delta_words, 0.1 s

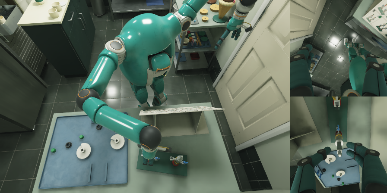R -4 711 131, -2 100 -1, -13 -1 -99, 40, tips 0 -29 145, 12 28 147, -12 28 147. L 435 579 695, 0 100 0, -83 0 -55, 126, tips 0 75 145, 12 -74 147, -12 -74 147. Base. Camera 939, -3 86 51, 100 3 0

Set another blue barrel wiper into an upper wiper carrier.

R left 1 up 37 away 1 ccw 3 open 1t500500500i500501500m500501500 L right 0 B500500500
